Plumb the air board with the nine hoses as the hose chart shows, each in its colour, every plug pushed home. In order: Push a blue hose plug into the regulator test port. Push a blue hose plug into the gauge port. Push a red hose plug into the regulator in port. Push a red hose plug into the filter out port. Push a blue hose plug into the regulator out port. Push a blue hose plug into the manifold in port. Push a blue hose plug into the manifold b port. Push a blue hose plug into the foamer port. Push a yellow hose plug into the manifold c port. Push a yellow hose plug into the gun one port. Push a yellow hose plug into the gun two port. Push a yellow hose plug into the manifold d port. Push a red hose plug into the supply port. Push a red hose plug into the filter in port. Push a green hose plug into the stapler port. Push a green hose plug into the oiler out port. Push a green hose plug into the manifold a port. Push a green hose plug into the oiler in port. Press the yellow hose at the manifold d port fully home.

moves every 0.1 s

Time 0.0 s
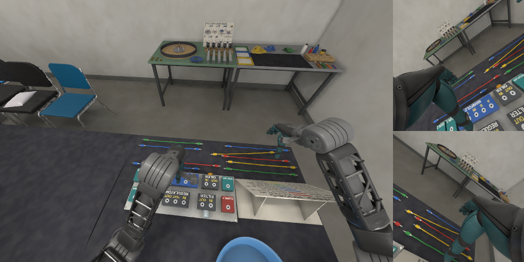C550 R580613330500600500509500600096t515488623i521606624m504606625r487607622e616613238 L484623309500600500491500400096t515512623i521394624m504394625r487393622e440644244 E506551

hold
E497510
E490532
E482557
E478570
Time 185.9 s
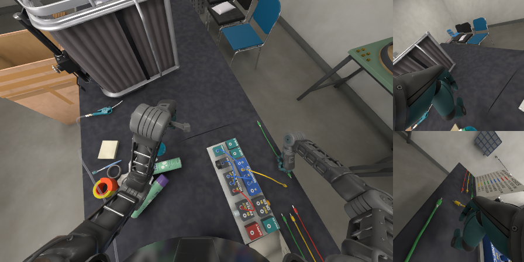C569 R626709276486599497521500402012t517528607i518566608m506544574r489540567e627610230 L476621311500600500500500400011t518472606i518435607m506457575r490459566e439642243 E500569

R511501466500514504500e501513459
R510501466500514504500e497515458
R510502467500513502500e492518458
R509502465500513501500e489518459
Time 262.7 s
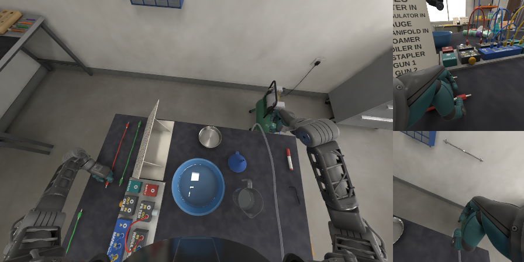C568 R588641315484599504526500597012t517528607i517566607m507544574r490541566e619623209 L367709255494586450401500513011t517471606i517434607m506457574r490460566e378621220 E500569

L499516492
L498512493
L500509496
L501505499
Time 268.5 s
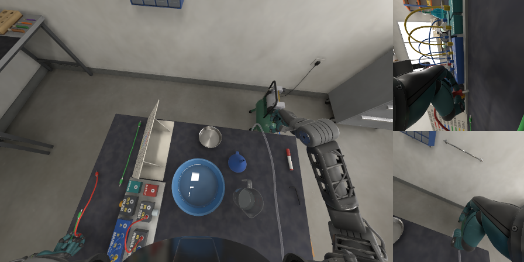C568 R588641315484599505526500597012t517528607i517566607m507544574r490541566e619623208 L361693198536555576410500543002t517465606i520442608m507454562r490457555e391611161 E500569

L554497521501522499500t502489494i501512493
L555499525500520499500t502487493i503513492m500500501r500500501e516500488
L556500530500517499500t502485492i503515491
L555499533500512499500i503515490
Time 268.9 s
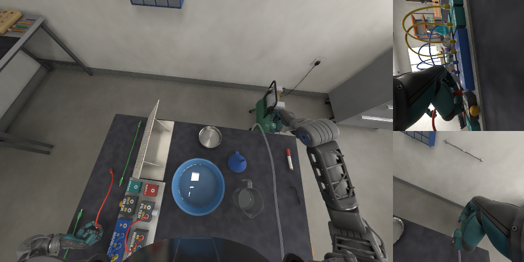C568 R588641315484599505526500597012t517528607i517566607m507544574r490541566e619623208 L385692208556553563425500566002t517465605i518442608m507454563r490457556e397611156 E500569

L554497532500507500500t501489495i502512493
L555495531500504500500t502487494i502513492
L557494535t502485493i503514491e520509495
L555495538t502487493i503513492e520513499
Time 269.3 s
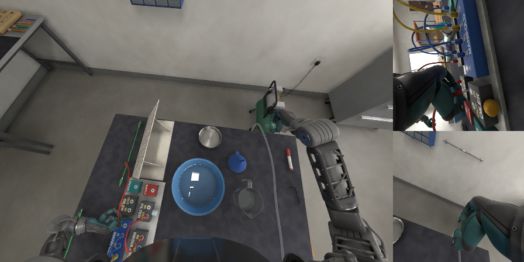C568 R588641315484599504526500597012t517528607i517566607m507544574r490541566e619623208 L408691221561554558431500572002t517465606i519443608m507454563r490457556e404612153 E500569

L553497539i502514492
L550499537t502488494i503512493r500500499
L548501537t501489495i502511494
L542502534t501487494i502513492
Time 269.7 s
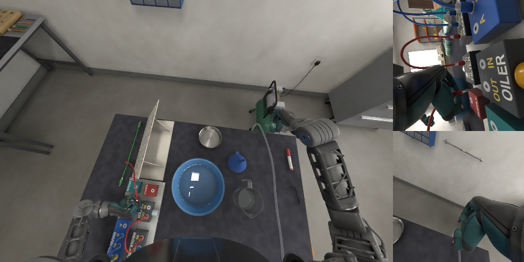C568 R588641315484599505526500597012t517528607i517566607m507544574r490541566e619623209 L429690236561554559430500572002t517465605i518442608m507454563r490457555e410619155 E500569

L535503529t501489495i502512493e511517512
L525505520
L517506513t502493497i498508496m500500499
L508505506t503492497i494506496
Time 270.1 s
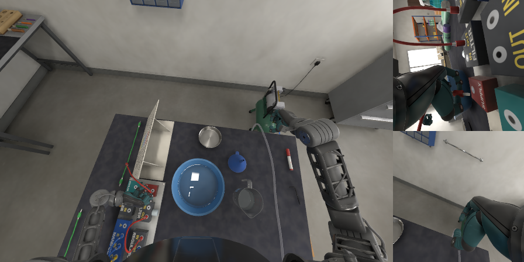C568 R588641315484599505526500597012t517528607i517566607m507544574r490541566e619623208 L441692245561553559430500572001t515465606i526444608m507454563r490457555e413624160 E500569

L502502502i494507496
hold
hold
hold
